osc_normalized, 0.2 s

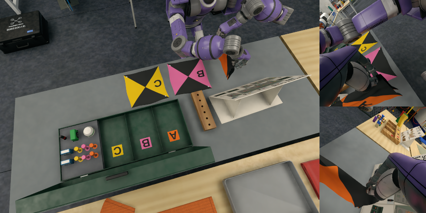R 566 13 203, 0 0 -100, -2 100 0, 0, tips 15 39 124, 21 50 126, 2 47 124, -13 47 122. L 373 10 203, 0 0 -100, -2 100 0, 0, tips 17 -46 121, 23 -60 125, 5 -58 125, -12 -54 122. Base. Camera 1034 -527 1022, -37 8 -93, 25 97 -2

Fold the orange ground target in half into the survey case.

[0.000, 0.000, 0.000, 0.000, 0.000, 0.000, 1.00, 0.000, 0.000, 0.000, 0.000, 0.000, 0.000, 0.000, 0.000, 0.000, 0.000, 0.000, 0.000, 0.000, 0.000, 0.000, 0.000, 0.000, 0.000, 1.00, 0.000, 0.000, 0.000, 0.000, 0.000, 0.000, 0.000, 0.000, 0.000, 0.000, 0.000, 0.000, 0.026, -0.201, 0.003]
